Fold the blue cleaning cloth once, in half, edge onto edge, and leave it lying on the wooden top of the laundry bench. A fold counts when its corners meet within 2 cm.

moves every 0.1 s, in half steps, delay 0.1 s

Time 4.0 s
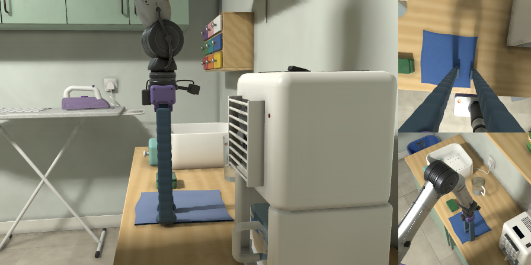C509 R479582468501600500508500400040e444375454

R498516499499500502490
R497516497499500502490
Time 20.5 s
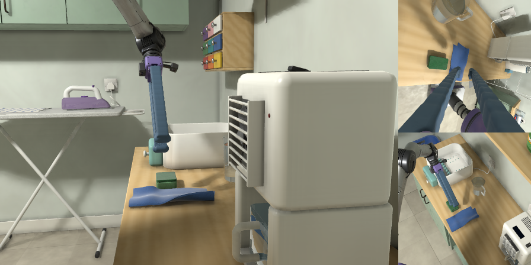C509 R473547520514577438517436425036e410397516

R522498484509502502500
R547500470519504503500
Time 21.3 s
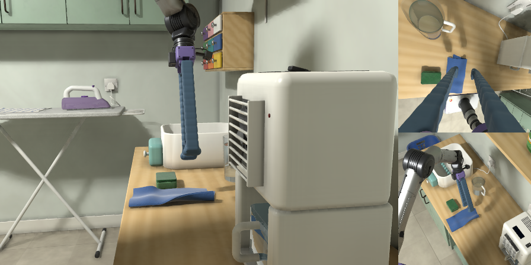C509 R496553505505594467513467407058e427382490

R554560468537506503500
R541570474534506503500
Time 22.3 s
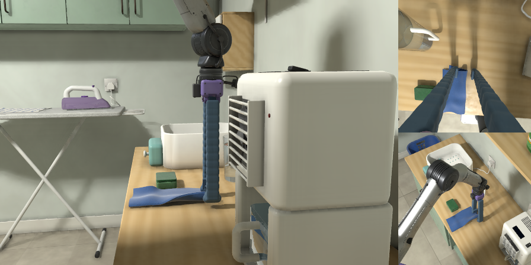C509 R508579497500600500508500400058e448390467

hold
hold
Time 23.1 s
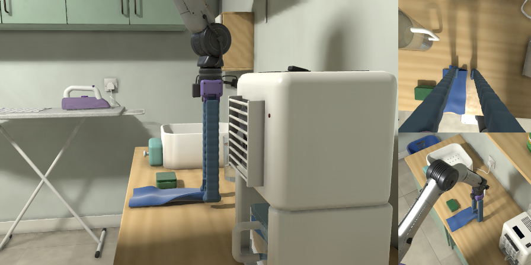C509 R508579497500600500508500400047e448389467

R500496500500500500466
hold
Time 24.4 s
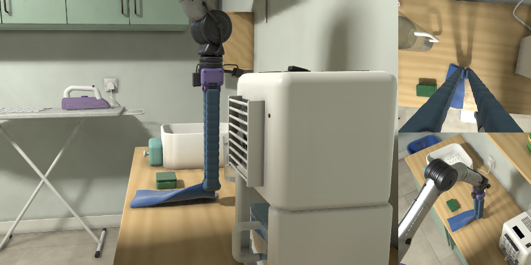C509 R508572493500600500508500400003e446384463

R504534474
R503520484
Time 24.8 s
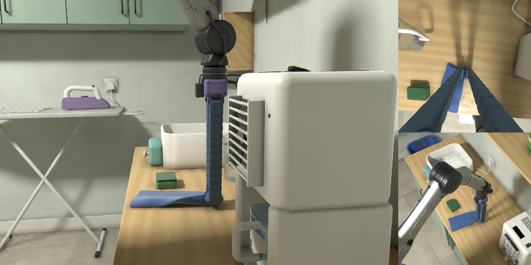C509 R510579488499600500508500400003e450388461

hold
hold
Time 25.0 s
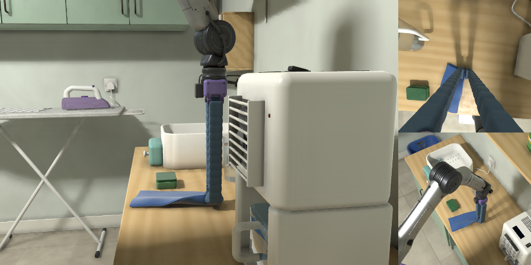C509 R509579488500600500508500400003e450388461

hold
hold
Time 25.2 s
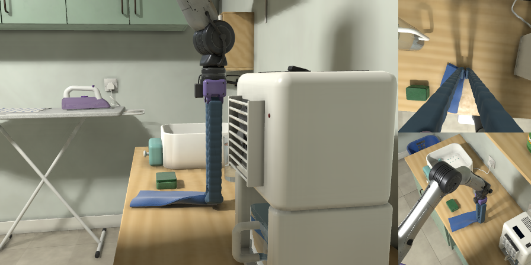C509 R509579488500600500508500400003e450388461

R500496494500500500531
R502496489
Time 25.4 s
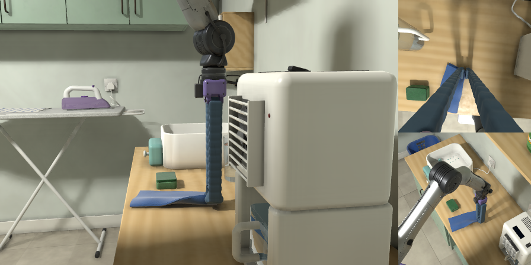C509 R509579488500600500508500400003e450388461

R502494483
R501490480
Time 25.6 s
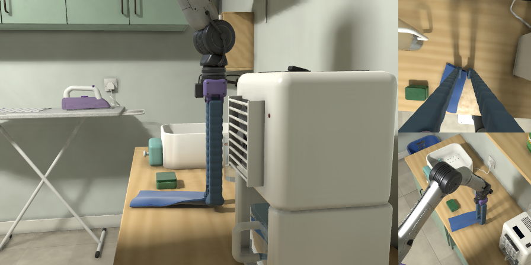C509 R510579486500600500508500400033e450388460

R500470479
R498448477
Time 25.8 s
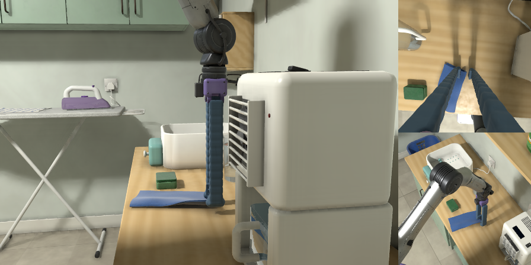C509 R510578484500600500508500400034e450387459

R493424478
R486406477
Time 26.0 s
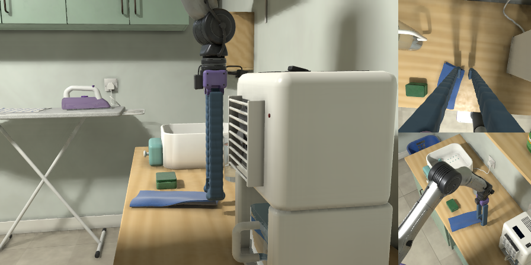C509 R509571481500600500508500400034e448382456

R476398479
R472406484
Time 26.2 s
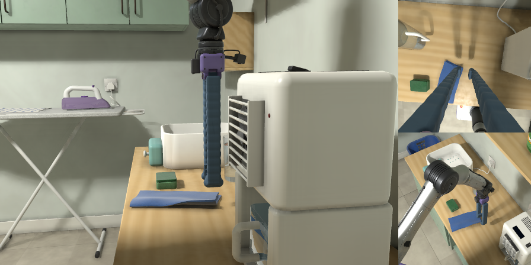C509 R507561479501600500508500400034e444375453

R481442491
R494480498
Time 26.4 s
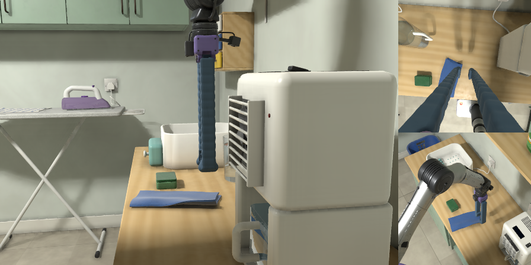C509 R504551477502600500508500400034e438367451

hold
R500498500500500503500
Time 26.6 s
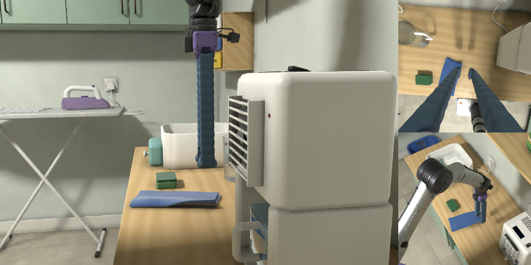C509 R504551477501600500508500400034e436365450

hold
hold
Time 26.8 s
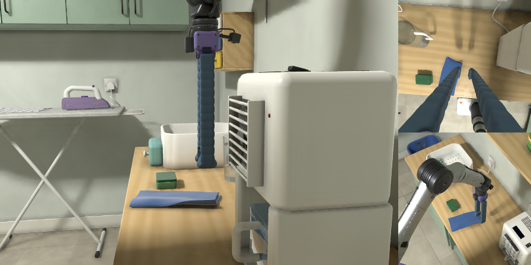C509 R504551477500600500508500400034e437365450

hold
hold
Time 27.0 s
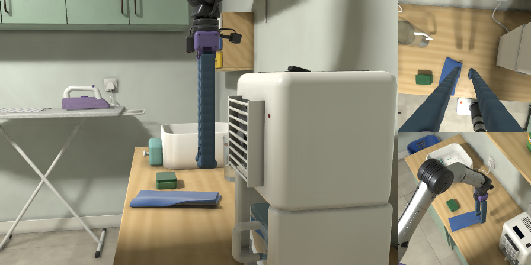C509 R504551477500600500508500400034e437366450

hold
hold
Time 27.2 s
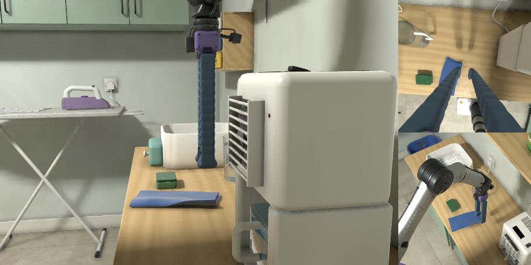C509 R504551477500600500508500400034e437366450

hold
hold
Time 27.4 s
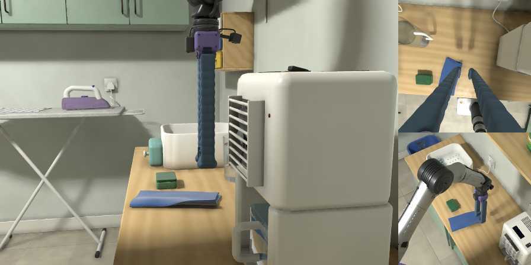C509 R504551477500600500508500400034e437366450

hold
hold
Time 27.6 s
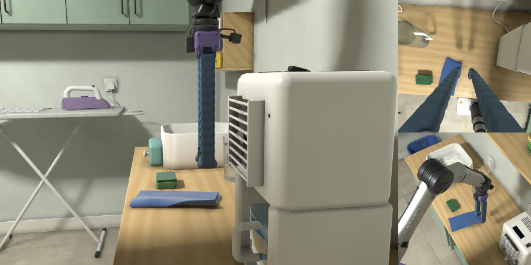C509 R504551477500600500508500400034e437366450

done
